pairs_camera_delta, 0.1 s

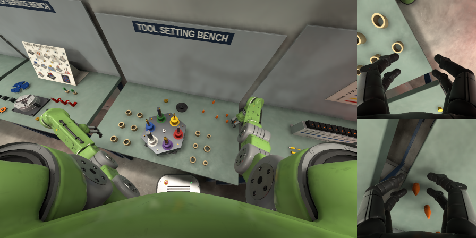R 462 35 936, 0 50 87, -96 23 -14, 44, tips 18 -30 146, 18 30 146, -18 30 146, -18 -30 146. L -535 123 735, 0 50 87, -71 61 -35, 71, tips 18 43 146, 18 -43 147, -18 -43 147, -18 43 147. Base. Head 0 60. Camera 860, 0 -50 -87

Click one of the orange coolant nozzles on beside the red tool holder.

R: position x=+0 y=+4 z=+6 rotation rx=+0.2 ry=+0.1 rz=+0.0 grip=+1 thumb thumb_x=+0 thumb_y=+0 thumb_z=+0 index index_x=+0 index_y=+0 index_z=+0 middle middle_x=+0 middle_y=+0 middle_z=+0 ring ring_x=+0 ring_y=+0 ring_z=+0 | L: position x=+0 y=+0 z=+0 rotation rx=+0.0 ry=+0.1 rz=+0.0 grip=+1 index index_x=+0 index_y=+0 index_z=+0 middle middle_x=+0 middle_y=+0 middle_z=+0 ring ring_x=+0 ring_y=+0 ring_z=+0 | base forward=+0 left=+0 turn_left=+0.0
